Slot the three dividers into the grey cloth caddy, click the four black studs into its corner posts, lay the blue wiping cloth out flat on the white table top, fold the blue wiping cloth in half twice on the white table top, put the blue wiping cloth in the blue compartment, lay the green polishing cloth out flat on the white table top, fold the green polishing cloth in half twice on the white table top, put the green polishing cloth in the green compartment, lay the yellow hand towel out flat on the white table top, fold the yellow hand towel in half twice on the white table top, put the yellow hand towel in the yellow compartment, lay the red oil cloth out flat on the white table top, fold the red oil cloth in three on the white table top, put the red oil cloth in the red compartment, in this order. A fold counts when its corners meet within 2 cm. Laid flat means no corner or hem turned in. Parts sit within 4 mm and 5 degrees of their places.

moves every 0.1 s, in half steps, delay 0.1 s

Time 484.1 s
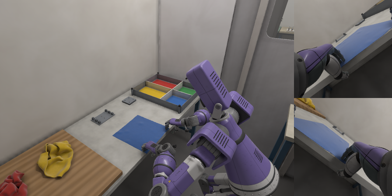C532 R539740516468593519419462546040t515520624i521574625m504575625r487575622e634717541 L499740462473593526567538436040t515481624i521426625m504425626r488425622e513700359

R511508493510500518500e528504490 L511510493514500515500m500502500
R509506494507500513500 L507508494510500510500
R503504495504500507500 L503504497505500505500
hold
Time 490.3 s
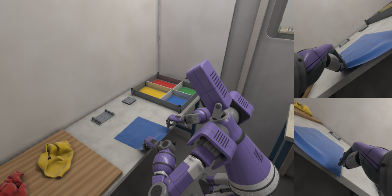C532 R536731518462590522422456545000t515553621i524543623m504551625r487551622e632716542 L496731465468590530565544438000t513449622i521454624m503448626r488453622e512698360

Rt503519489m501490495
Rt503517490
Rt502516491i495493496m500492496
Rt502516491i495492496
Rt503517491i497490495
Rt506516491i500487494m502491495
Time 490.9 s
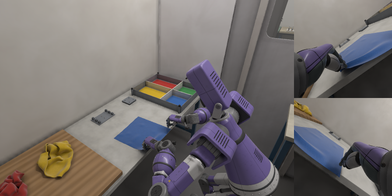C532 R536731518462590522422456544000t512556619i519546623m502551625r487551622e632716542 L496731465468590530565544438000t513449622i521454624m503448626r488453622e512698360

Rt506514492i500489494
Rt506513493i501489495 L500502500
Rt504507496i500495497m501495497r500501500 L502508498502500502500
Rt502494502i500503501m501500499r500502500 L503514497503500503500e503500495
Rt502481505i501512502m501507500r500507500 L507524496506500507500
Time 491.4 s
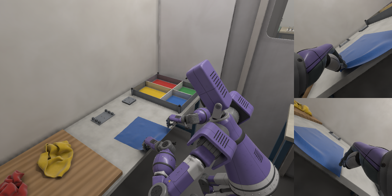C532 R536731518462590522422456545000t513556619i520544623m503551625r487551622e632716542 L496731465468590531565544438000t513449622i521454624m503448626r488453622e512699360

Rt501484505i501510503m500504500r500503500 L507530494508500508500
R505502497500500502500t501478506i501514503m500508501r500507500e505496503 L508528492508500508500t506481490i499510495m501508495r500497500
R511506493503500505500t501481506i501512504m500504501r500502500 L510520492508500507500t504496498i500502499m501503497r500496500
R516512490507500511500t501476507i501516504m500510502r500507500 L512516491505500505500t503513502i501490501m500493499r500492500
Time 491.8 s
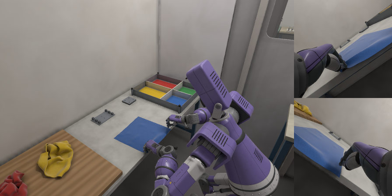C532 R536731517462590522422456544000t514555618i521545621m503553624r487556622e632715543 L497737464463586535562551441000t512449622i520454624m503449626r488452622e515701358

R518514490507500511500t501480507i500513505m500505502r500501500 L514514489503500503500t503511503i501494501m500498500r500496500
R513510493504500507500t501474507i501518505m500511502r500505500 L512512489503500503500t503518504i500490501m501493500r500492500
Rt502469507i501519505m500515502r500509500 L510510490503500503500t504524503i501487501m501487500r500489500
Rt502465507i501525505m499519502r501510500 L507506494t503523501i500484501m501485500r500484500
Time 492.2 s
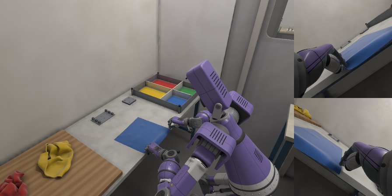C532 R539733516455586525425449542000t513555617i521545620m503554623r487561622e637717541 L500740462460584538561555442000t513459623i521447625m503445625r488445622e517702356

Rt502465508i501529506m500518502r500514500 Lt500517499i500481500m500485500r500483500
Rt501482501i500519501m501511500r500511500 Lt499511499i499483500m500487500r500489500
Lt499506500m500491500r500491500
hold
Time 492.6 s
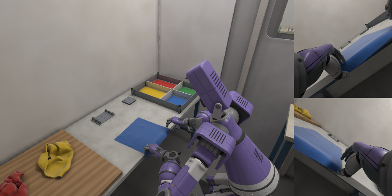C532 R539734516455586525425449543040t515519625i522573626m503576626r487576622e637717541 L501740461459583538560556443040t515482624i521426625m504427625r488426622e518702355

Li500499500
hold
hold
hold
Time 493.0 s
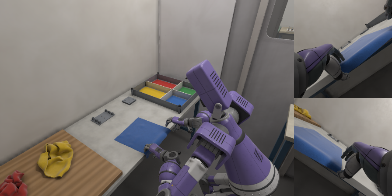C532 R539734516455586525425449543048t515516624i521579625m504578625r487579622e637717541 L501740461459583538560556443048t515485624i521422625m504422625r488421622e518702355

hold
R498506500503498505500t500499500m500501500 L500504500505500503500t500501500i500499500m500499500r500499500
R498512500507494511500t500497500i500502500m500502500r500502500 L502508498508500507500t500502500i500497500m500497500r500497500
R498518502510490518500t500493500i500506500m500507500r500506500 L505514497510500510500t500504500i500495500m500495500r500495500
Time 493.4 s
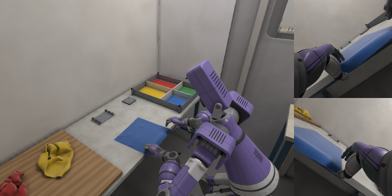C532 R539734516454585526426447542048t515516624i521579625m504579625r487579622e638717541 L501741461459582539559557443048t515485624i521422625m504422625r488421622e519702355

R497522503512488524500t500497500i500502500m500502500r500502500 L509516496513500513500t500502500i500498500m500497500r500497500
R498526500512490526500t501494500i499506500m500506500r500506500 L507516496516500517500t500505500i500496500m500496500r500496500
R502530498512494526500t501498500i499502500m500501500r500502500 L503516497518500518500t500502500i500498500m500498500r500498500
R505530493514500526500t500495500i500505500m500505500r500505500e517520476 L500516498519498520500t500504500i500496500m500496500r500496500
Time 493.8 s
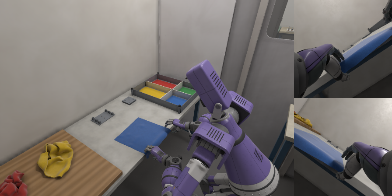C532 R538738516439574529433433531057t515511624i521583625m504583625r487584622e646717539 L502743460451573547553568450056t515489624i521418625m504417625r487417622e522706353

R506530488514504528500t500499500i500501500m500501500r500501500 L498514500521498522500m500498500r500498500
R506528488513504530500t500497500i500503500m500503500r500503500 L498514502522500524500t500504500i500496500m500496500r500496500e513528511
R504526489512504528500t500499500i500501500m500501500r500501500 L498514502521500522500t500502500i500498500m500498500r500498500
R502526491514504528500 L497514505521500522500
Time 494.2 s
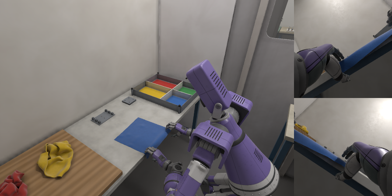C532 R538744514426557536449418525065t515507624i521587625m504587625r487587622e649723532 L501746461440557556542582461064t515493624i521414625m504414625r487413622e526712355

R499524494514502526500 L495514503519500520500
R499520496511500520500 L493510506514500517500
R500510498505498513500 L490506508508500510500
R500506500 L488502509
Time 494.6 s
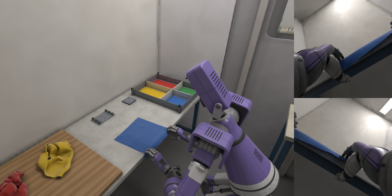C532 R538748513418539542465408517067t515506624i521588625m504588625r487588622e647728527 L500748462433539563528592473066t515494624i521412625m504412625r487412622e529718359

L488500509
L491500506
Ri500498500m501498500 L493500504
Rm501497500
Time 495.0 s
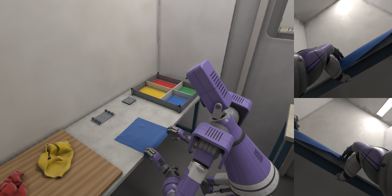C532 R538749513416536541468407516068t515506624i521589625m504589625r487588622e647729526 L498748464432536564526593475066t515494624i521412625m504412625r487412622e529719360

hold
hold
Ri500497500m500497500 L500502502
Rm500496500 L498506502
L495506505
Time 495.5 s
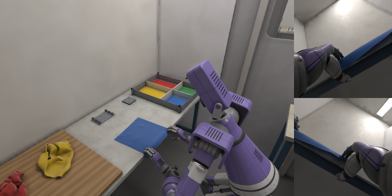C532 R538749513416536541468407516067t515506624i521588625m504589625r487588622e647729526 L497748464432536564527593475066t515494624i521412625m504412625r487412622e529720361

L493506506
L489506507m500502501
L488506509
L488504509i500503501m500503501
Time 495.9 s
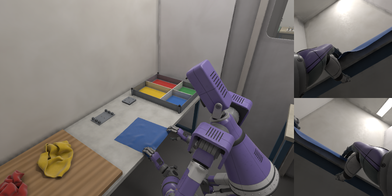C532 R538748513416536541468407516067t515506624i521588625m504588625r487588622e647729527 L496749465432536564526593475068t515494624i521411625m504410625r487411622e528720362

Rm499496500 L488504509m500504500
Ri500497501 L490504508i500504501m500505500r500501500
L491504506
Rm500496500 Li500504500
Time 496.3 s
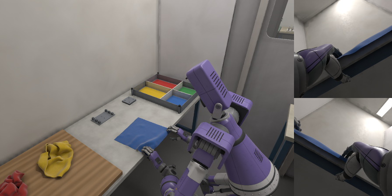C532 R538748513416536541468407516067t515506624i521588626m504588625r487588622e647729526 L493749467432536564526593476068t515494624i521411626m504410626r487411622e528721363

Ri500497500 L496506501i500504500m500505499
Li500505500
Rm500496499 Li500505500m500506499
L500506500500500498500
hold
Rm501496500
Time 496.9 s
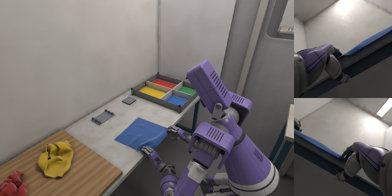C532 R538748513416536541468407516066t515506624i521588626m504588625r487588622e647729527 L493749467432535564526594476067t515494624i521412625m504411625r487412622e528721364

Ri500497499 Li500505500m500506500
R500502500 L500504500
R498498500 L500500498m500507500
R497494503t500502500r500498500 L501494496t500499500i500502500m500503500r500503500
R492488508m500497500 L504488489t501494500i500503500r500506500
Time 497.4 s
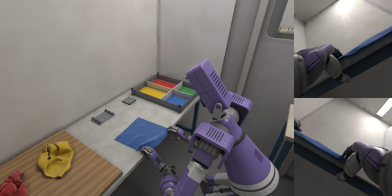C532 R538748513416536541468407516065t515506624i521586625m504586625r487588622e647729527 L493748467432536564526593476065t515494624i521414625m504413625r487412622e528721363

R486486511t500505500i500495500m500496500r500497500 L509484484t500497500i500503500m500503500r500503500
R484488510i500497501m500499500r500492500 L512484479t500496500i500504500m500504500r500503500
R487488507t500502500r500496500 L512488479t500497500i500502500m500502500r500505500
R494488501t500505500i500495500m500495500r500496500 L507490484t500501500r500502500
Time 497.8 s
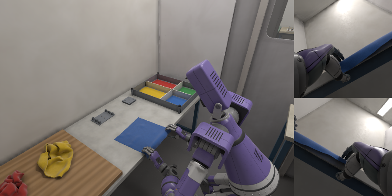C532 R535745515416536541467407516057t515510624i521582625m504583625r487582622e646728528 L495745463432537564527593475057t515490624i521418625m504417625r487417622e528718360

R502488498t500509500i500491500m500491500r500493500 L504488491t500496500i500505500m500505500r500505500
R505488497t500512500i500488500m500488500r500489500 L505488495t500490500i500511500m500511500r500508500
R505488497t500511500i500488500m500488500r500488500 L505490495t500488500i500512500m500512500r500512500
R503488497t500510500i500492500m499489500r500489500 L505490497t500489500i500512500m500512500r500512500
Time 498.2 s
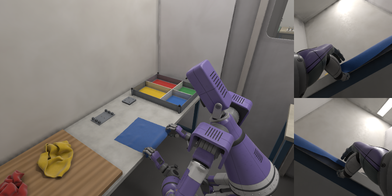C532 R535743515416536541467407516037t515520624i521572626m504573625r487573622e646728528 L496742461432536564527593475043t515483625i521425626m504425625r487425622e527716357

R503490497t500509500i500493500m499489500 L506490499t500490500i500513500m500512500r500513500
R505488497t500509500i500495500r500494499 L503488497t500490500i500512500m500512500r500511500
R505486497t500502500i500494500m500495500r500494499 L503488497t500496500i500506500m500506500r500506500
R504490499t500503500i500494500m500495500r500494500 L502490498t500496500i500506500m500506500r500506500
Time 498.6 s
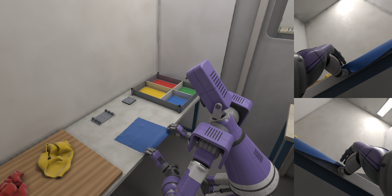C532 R536740514416536541467407516016t515531624i521563626m504561625r487563622e647727528 L497740461432536564527593475016t515471625i521440626m504439626r487440622e527714356

R502494500t500503500i500494500m500495500r500495500 L500494498t500495500i500506500m500506500r500506500
Ri500494500m500494500r500495500 Li500506500r500506500
Rt500504500i500494500m500494500r500495500 Lt500494499i500507499m500506499r500506499
Rt500504500i500494500m500494500r500495500 Lt500494500i500507499m500506500r500506499
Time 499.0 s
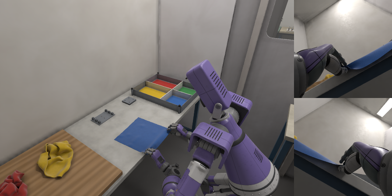C532 R537739514416536541467407516006t515534624i521556626m504554626r487556622e647727529 L497739460432536564527593475005t515466625i521446626m504446626r487446622e527713356

Rt500504500i500494499m500494500r500495500 Li500506499m500505500r500506500
Rt500504500i500493498m500495499r500495500 Lt500495500m500505500
Rt500505500r500495500 L502498500t500492499
R498498500t500506500r500496500 L502496500t500492498m500503498
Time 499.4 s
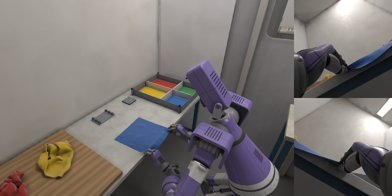C532 R537739514416536541467407516000t515536625i521550626m503548626r487550622e648727529 L497739460432536564527593475000t515464626i521451625m504450627r487453622e527713356

Rm501498500 Lt501486496i499506498m500505498
R500498502t500508497m501497499 Lt501481493i499510496m501506496
Rt501514495i499492497m501495498 Lt501480493i498511496m501507497
Rt501518493i498489496m501494497
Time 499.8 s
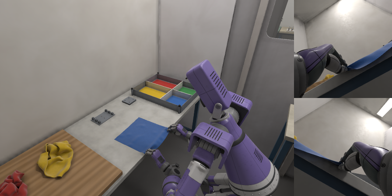C532 R537738514416536541467407516000t515537625i522550626m504548626r487547622e647726529 L498738460432536564527593475000t515463625i522451625m504451626r487453622e527713355

hold
hold
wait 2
R497490503499502494500 L497488503497500497500
R493478504496502491500 L493476506492500493500
